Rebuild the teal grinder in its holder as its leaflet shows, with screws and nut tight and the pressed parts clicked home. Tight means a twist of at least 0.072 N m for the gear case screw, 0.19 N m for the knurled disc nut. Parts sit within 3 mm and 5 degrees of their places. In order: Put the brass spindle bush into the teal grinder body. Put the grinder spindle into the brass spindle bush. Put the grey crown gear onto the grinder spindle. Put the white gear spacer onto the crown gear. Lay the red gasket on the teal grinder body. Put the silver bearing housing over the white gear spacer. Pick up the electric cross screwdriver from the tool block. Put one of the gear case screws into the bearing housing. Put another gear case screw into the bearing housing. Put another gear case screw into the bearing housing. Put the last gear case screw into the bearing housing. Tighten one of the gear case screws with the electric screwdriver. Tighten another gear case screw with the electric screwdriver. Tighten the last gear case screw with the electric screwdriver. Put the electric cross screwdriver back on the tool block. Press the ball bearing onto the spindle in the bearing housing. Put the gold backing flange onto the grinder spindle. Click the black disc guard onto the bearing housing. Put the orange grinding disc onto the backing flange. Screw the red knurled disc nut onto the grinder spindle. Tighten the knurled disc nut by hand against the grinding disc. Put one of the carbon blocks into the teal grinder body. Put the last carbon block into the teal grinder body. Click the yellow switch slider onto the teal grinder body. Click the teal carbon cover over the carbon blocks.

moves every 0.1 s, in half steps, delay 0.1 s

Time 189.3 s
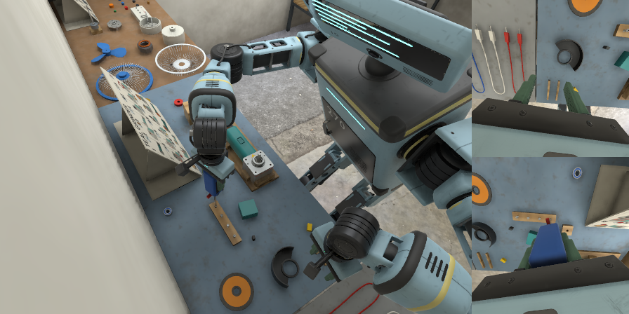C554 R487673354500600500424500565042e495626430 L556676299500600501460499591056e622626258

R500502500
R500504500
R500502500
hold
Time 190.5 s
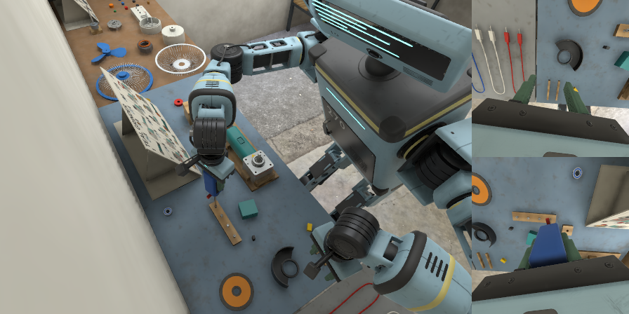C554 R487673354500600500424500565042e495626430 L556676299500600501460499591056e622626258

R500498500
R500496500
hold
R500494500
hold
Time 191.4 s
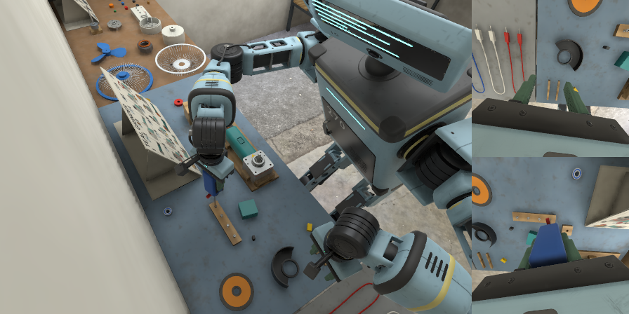C554 R487672354500600500424500565042e495626430 L556676299500600501460499591056e622626258

hold
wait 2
R500500500
R500502500
R500504500
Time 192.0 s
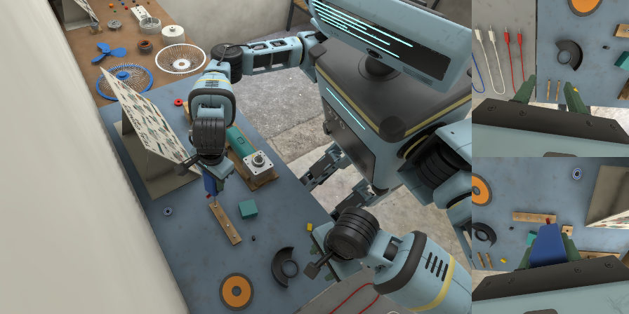C554 R487673354500600500424500565042e495626430 L556676299500600501460499591056e622626258

hold
R499502502
hold
R500502500
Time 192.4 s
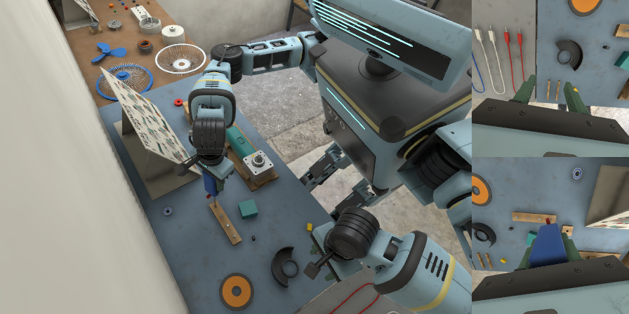C554 R487673354500600500424500565042e495626430 L556676299500600501460499591056e622626258

hold
hold
hold
hold
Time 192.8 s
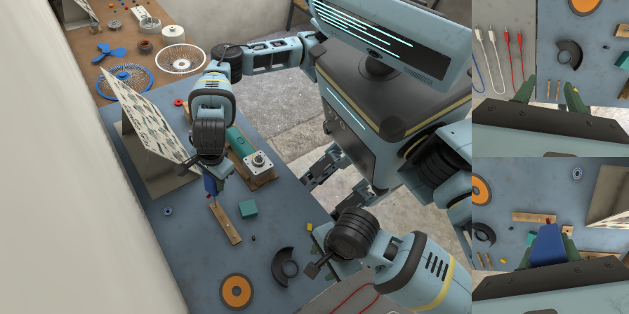C554 R487673354500600500424500565042e495626430 L556676299500600501460499591056e622626258

R500500500
hold
hold
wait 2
R500498500
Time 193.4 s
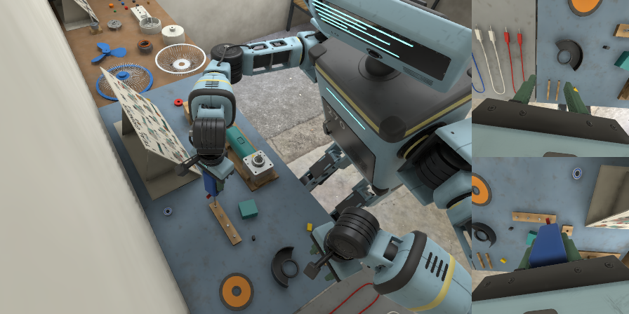C554 R487673354500600500424500565042e495626430 L556676299500600501460499591056e622626258

R500496500
R500494500
hold
R499496502
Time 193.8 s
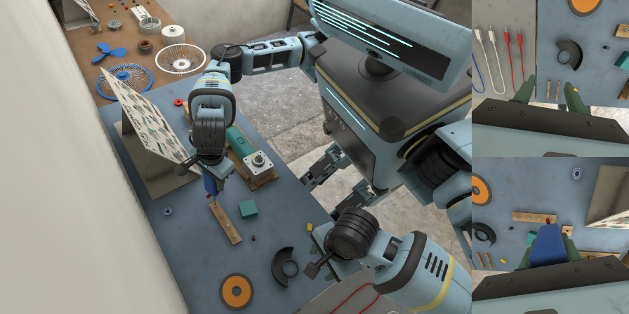C554 R487672354500600500424500565042e495626430 L556676299500600501460499591056e622626258

hold
R497498501
hold
hold
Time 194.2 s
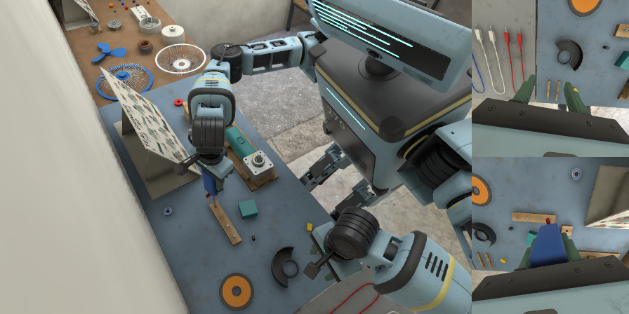C554 R487672354500600500424500565042e495626430 L556676299500600501460499591056e622626258

hold
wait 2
R500500500
R502502501
R502502501
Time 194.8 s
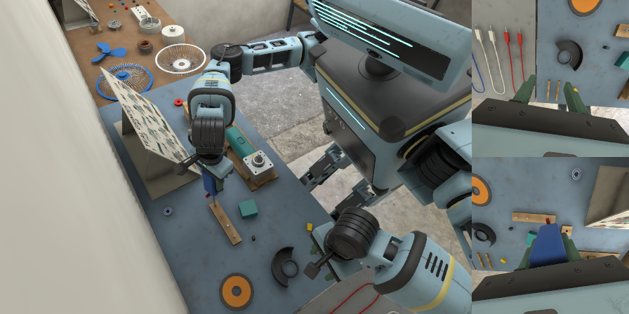C554 R487673354500600500424500565042e495626430 L556676299500600501460499591056e622626258

R500502500
hold
R500502500
hold
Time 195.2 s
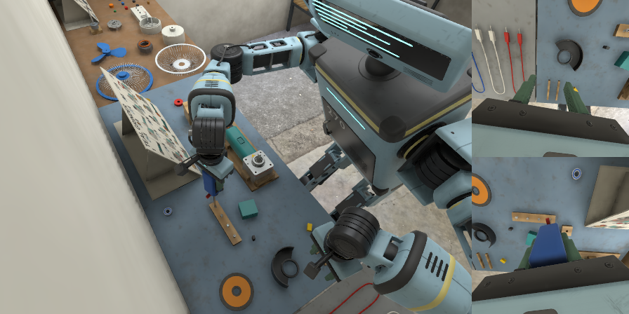C554 R487673354500600500424500565042e495626430 L556676299500600501460499591056e622626258

hold
hold
hold
R500500500
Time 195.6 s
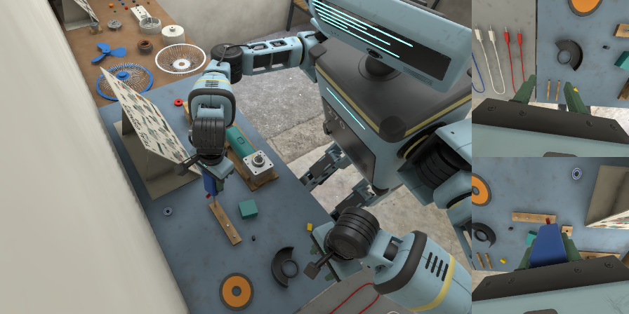C554 R487673354500600500424500565042e495626430 L556676299500600501460499591056e622626258

hold
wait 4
R500498500
R500496500
hold
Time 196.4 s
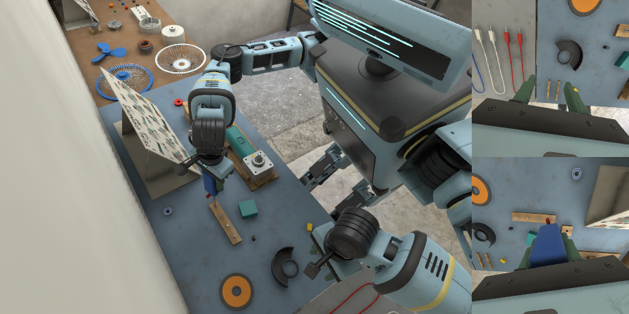C554 R487673354500600500424500565042e494626430 L556676299500600501460499591056e622626258

R500494500
hold
R499496502
hold
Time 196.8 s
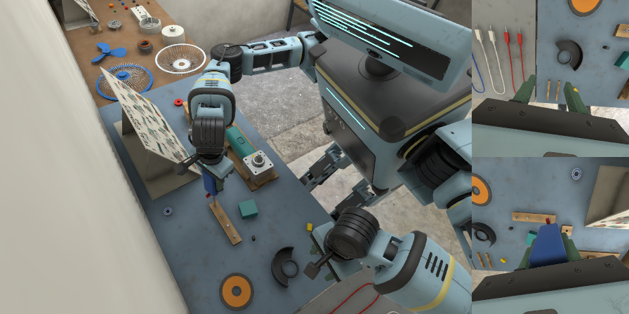C554 R487672354500600500424500565042e494626430 L556676299500600501460499591056e622626258

R499498502
hold
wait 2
R499500502
hold
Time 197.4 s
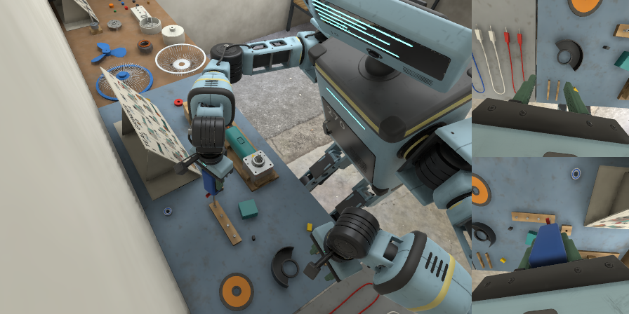C554 R487672354500600500424500565042e494626430 L556676299500600501460499591056e622626258

R502502501
R502502501
R500502500
R500502500
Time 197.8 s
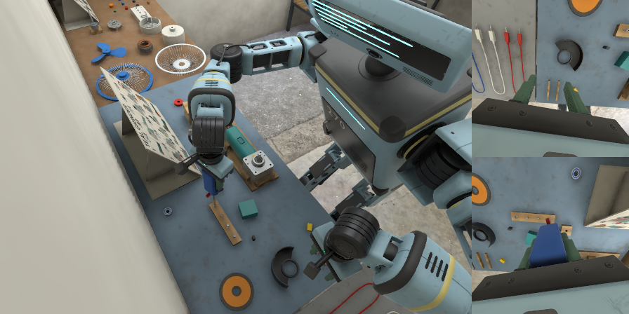C554 R487673355500600500424500565042e494626430 L556676299500600501460499591056e622626258

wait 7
R500500500
hold
hold
hold
R500498500
R500496500
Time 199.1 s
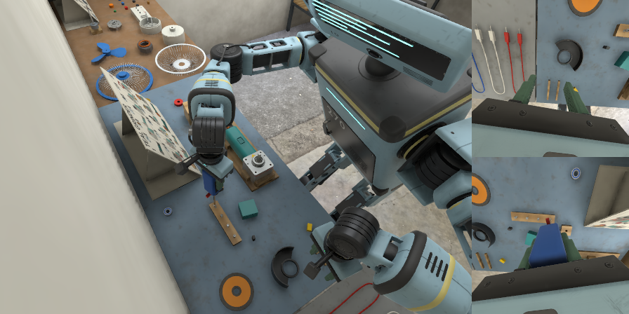C554 R487673354500600500424500565042e494626430 L556676299500600501460499591056e622626258

R500494500
hold
hold
R502496501
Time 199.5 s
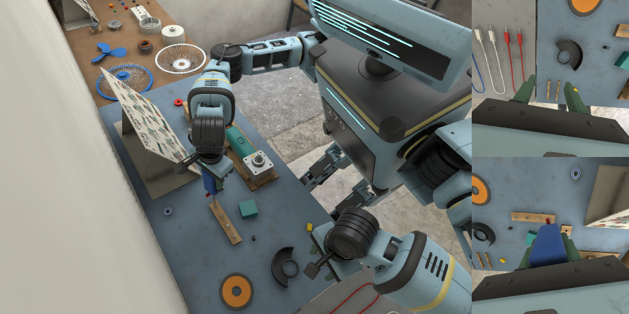C554 R487672355500600500424500565042e494626430 L556676299500600501460499591056e622626258

hold
R502498501
hold
hold
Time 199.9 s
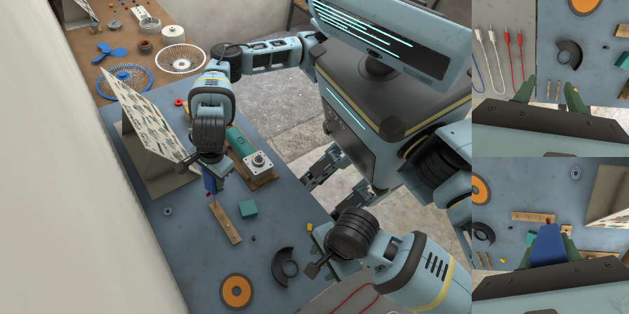C554 R487672355500600500424500565042e494626431 L556676299500600501460499591056e622626258

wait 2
R500500500
R501502498
R501502498
R502502501
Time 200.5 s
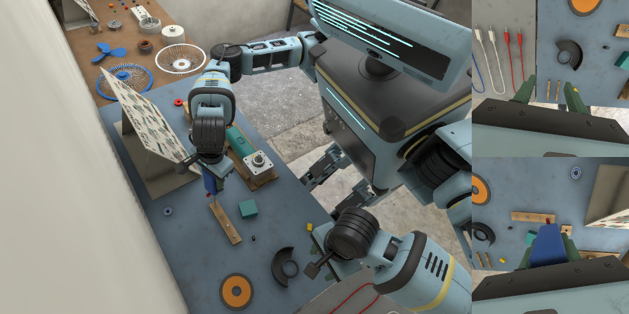C554 R487673355500600500424500565042e494626430 L556676299500600501460499591056e622626258

hold
R500502500
hold
hold
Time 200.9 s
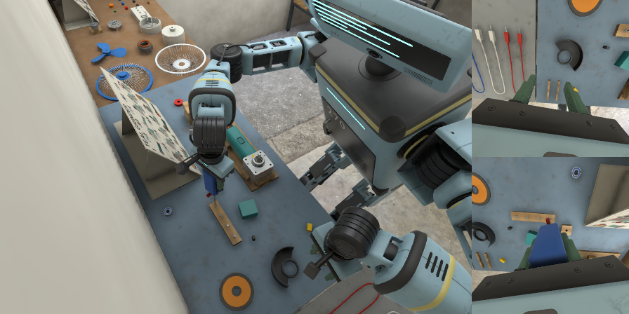C554 R487673355500600500424500565042e494626431 L556676299500600501460499591056e622626258

hold
hold
hold
R500500500
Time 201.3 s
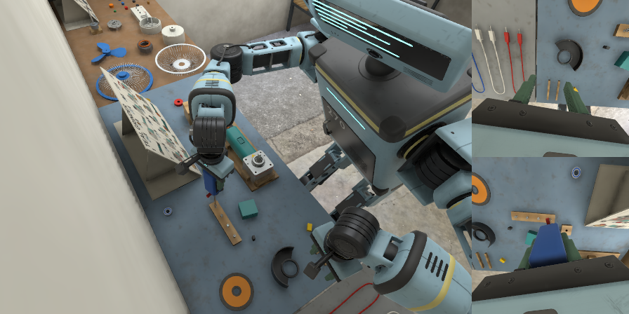C554 R487673355500600501424500565042e494626430 L556676299500600501460499591056e622626258

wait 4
R500498500
R500496500
hold
R500494500
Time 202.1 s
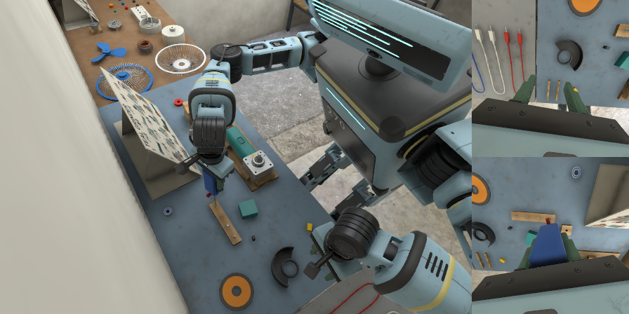C554 R487673355500600501424500565042e494626430 L556677299500600501460499591056e622626258

hold
hold
R503498499
hold
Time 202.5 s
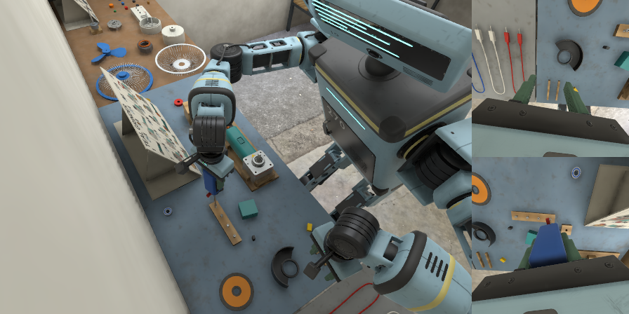C554 R487672355500600500424500565042e494626430 L556676299500600501460499591056e622626258

hold
R500498500
hold
hold
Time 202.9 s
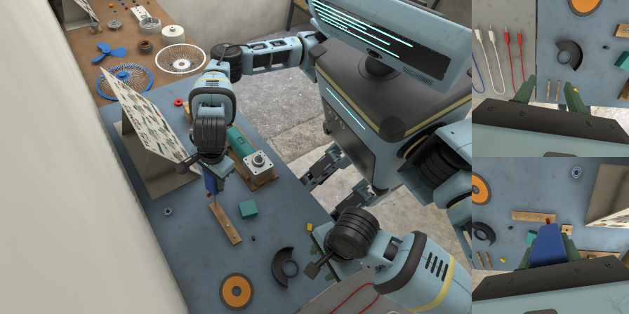C554 R487672355500600500424500565042e494626430 L556676299500600501460499591056e622626258

R500500500
R500502500
R500504500
hold
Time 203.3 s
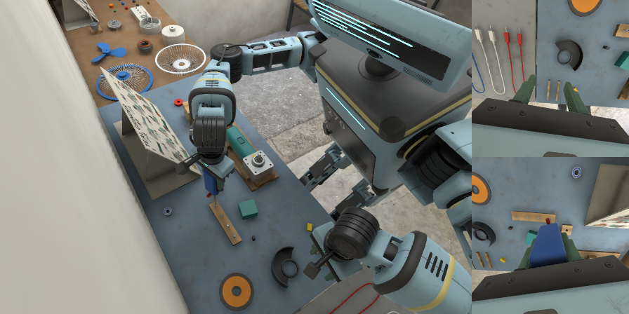C554 R487673354500600500424500565042e494626430 L556676299500600501460499591056e622626258

R502502501
hold
hold
hold
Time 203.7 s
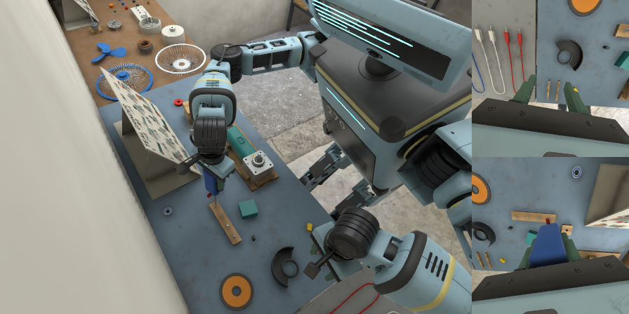C554 R488673355500600500424500565042e494626431 L556676299500600501460499591056e622626258

hold
hold
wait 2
R500500500
hold
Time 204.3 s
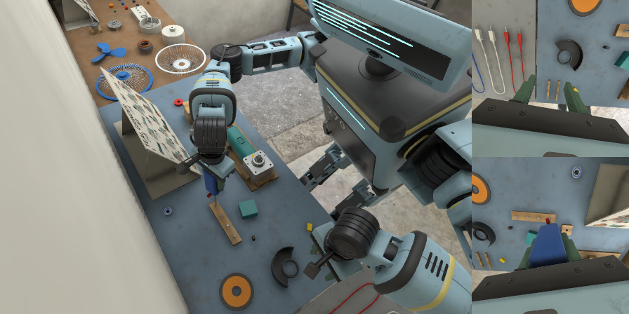C554 R488673355500600500424500565042e494627431 L556676299500600501460499591056e622626258

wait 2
R500498500
R500496500
R500494500
hold
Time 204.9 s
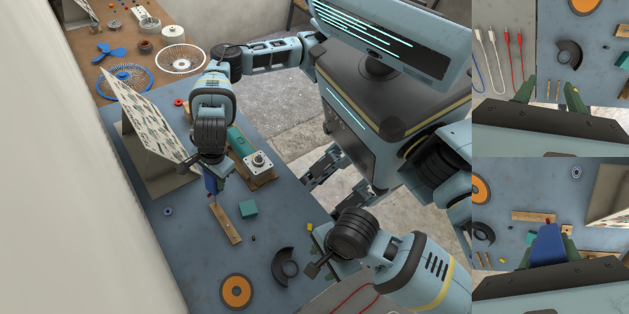C554 R488673355500600500424500565042e494626431 L556677299500600501460499591056e622626258

R501496498
hold
R501498498
hold
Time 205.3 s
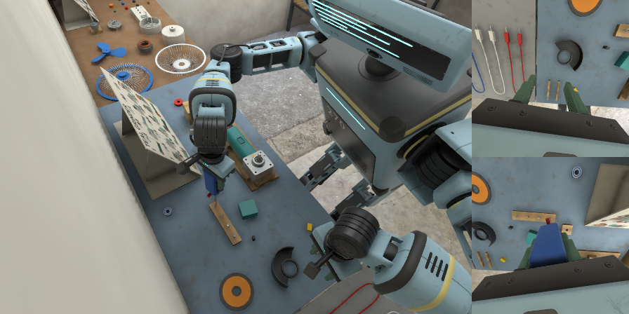C554 R488672354500600500424500565042e494626430 L556676299500600501460499591056e622626258

hold
hold
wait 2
R500500500
R500502500
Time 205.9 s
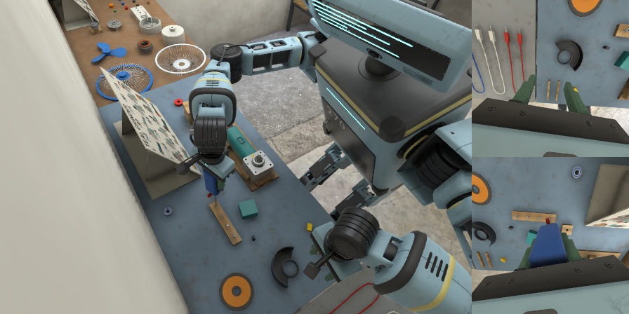C554 R488672354500600500424500565042e494626430 L556676299500600501460499591056e622626258

R500502500
R500502500
hold
hold
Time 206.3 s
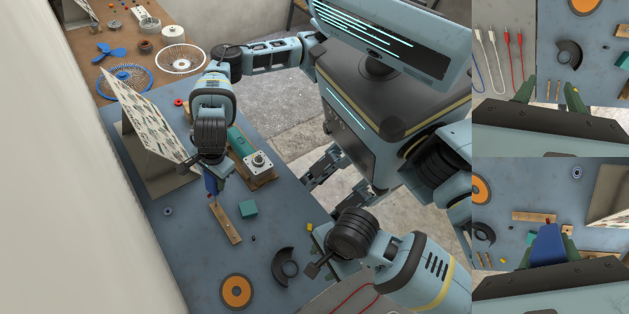C554 R488673354500600500424500565042e494627430 L556676299500600501460499591056e622626258

hold
hold
hold
hold
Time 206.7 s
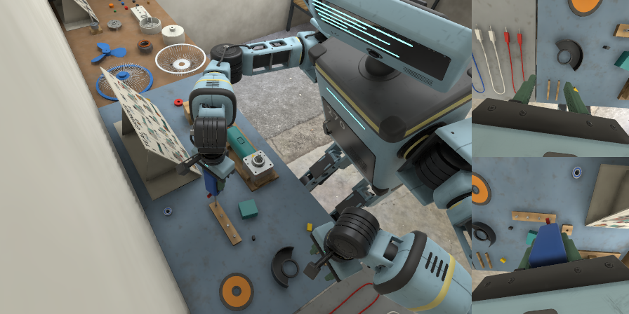C554 R488673354500600500424500565042e494627430 L556676299500600501460499591056e622626258

hold
hold
hold
R500500500
hold
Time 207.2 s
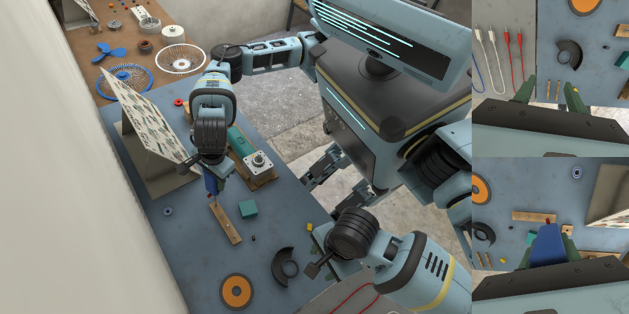C554 R488673354500600500424500565042e494627430 L556676299500600501460499591056e622626258

hold
R500498500
R500496500
R500494500
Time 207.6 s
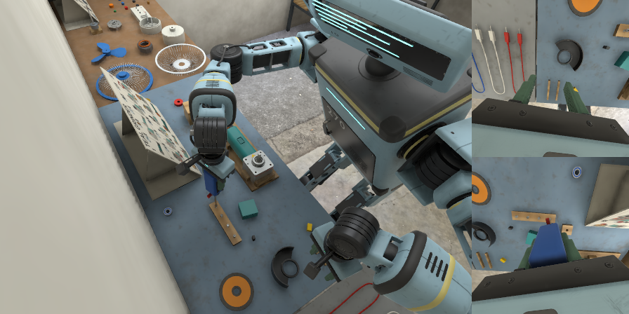C554 R488673354500600501424500565042e494627430 L556676299500600501460499591056e622626258

R501494498
hold
hold
R501498498
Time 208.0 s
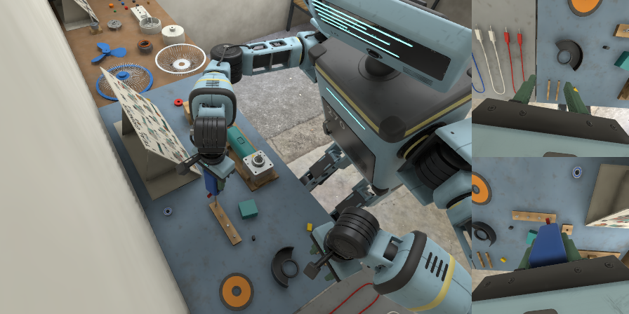C554 R488672354500600500424500565042e494626430 L556676299500600501460499591056e622626258

hold
R501498498
hold
hold
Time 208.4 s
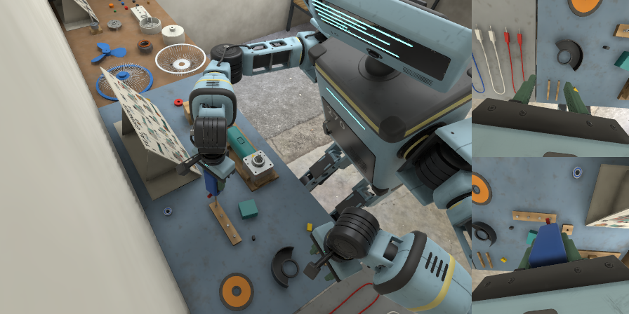C554 R488672354500600500424500565042e494626430 L556676299500600501460499591056e622626258

hold
R500500500
R500502500
R499502502
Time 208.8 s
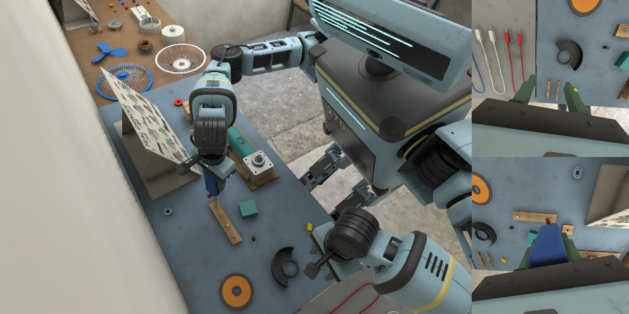C554 R488672354500600500424500565042e495626430 L556676299500600501460499591056e622626258

R500502500
R500502500
hold
hold
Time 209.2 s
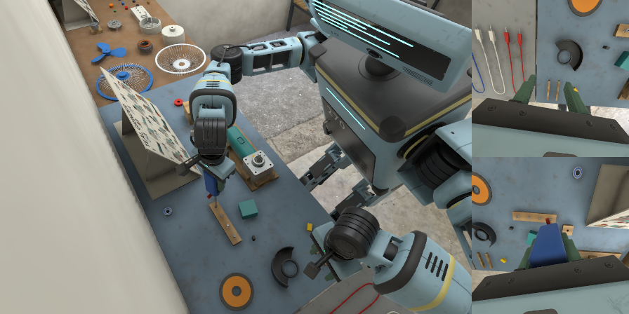C554 R488673354500600500424500565042e495627430 L556676299500600501460499591056e622626258

hold
hold
hold
hold
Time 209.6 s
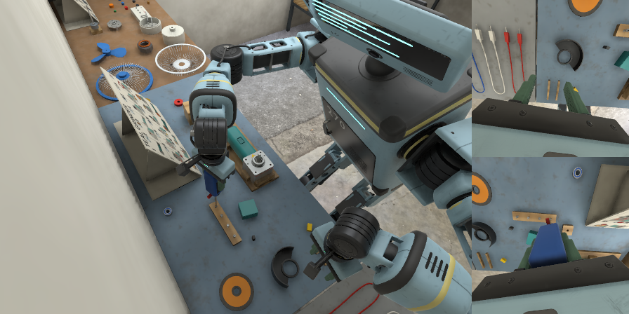C554 R488673354500600500424500565042e494627430 L556676299500600501460499591056e622626258

hold
hold
R500500500
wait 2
R500498500
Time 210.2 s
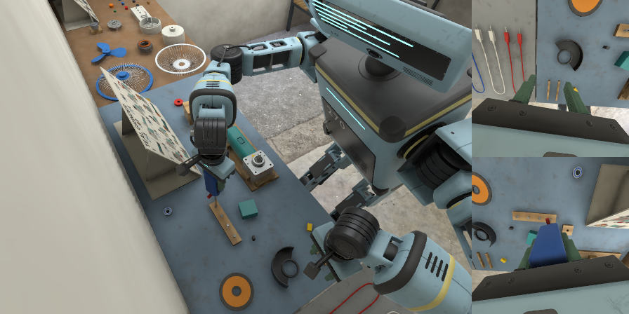C554 R488673354500600500424500565042e494627430 L556677299500600501460499591056e622626258

R500496500
R500494500
hold
hold
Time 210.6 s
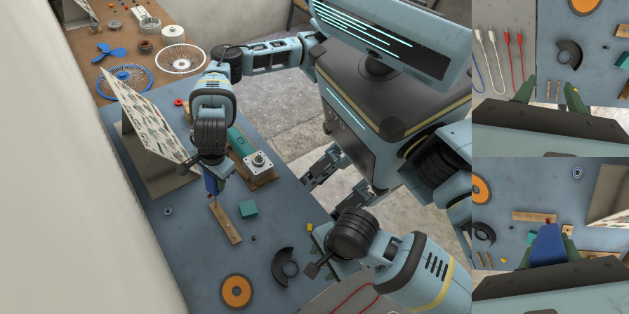C554 R488673354500600501424500565042e495627430 L556676299500600501460499591056e622626258

hold
R499498497
hold
hold
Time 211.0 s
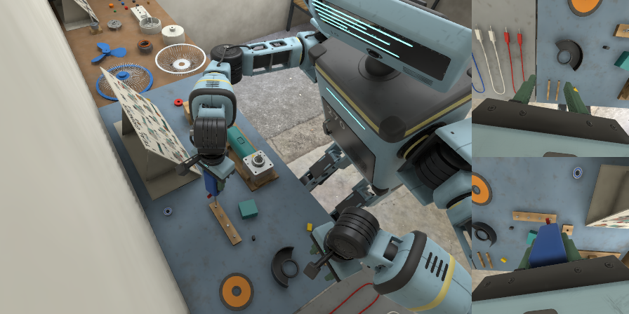C554 R488672354500600500424500565042e495626430 L556676299500600501460499591056e622626258

hold
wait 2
R500500500
R500502500
hold
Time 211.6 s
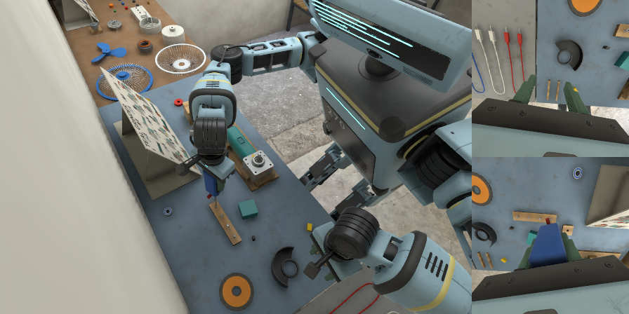C554 R488673353500600500424500565042e495627429 L556676299500600501460499591056e622626258

R502502501
hold
R500502500
hold
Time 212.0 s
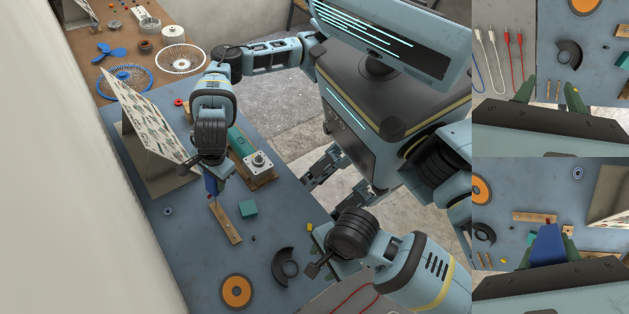C554 R488673354500600500424500565042e495627430 L556676299500600501460499591056e622626258

hold
hold
hold
hold
